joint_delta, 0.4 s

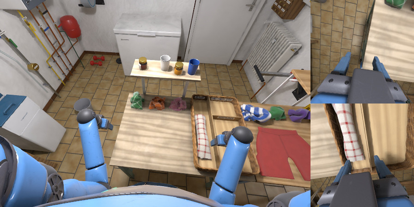R joints 22 -7 120 4 -104 -21, 395 -326 170, 17 0 -99, 0 -100 0, 71. L joints 24 -3 116 6 -99 -22, 433 345 172, 25 -1 -97, 0 -100 1, 68. Torso joints 802. Base. Head 6 54. Camera 103 7 918, 58 6 -81, 10 -99 0

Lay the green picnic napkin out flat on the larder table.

L429512455507628563494 B500500500
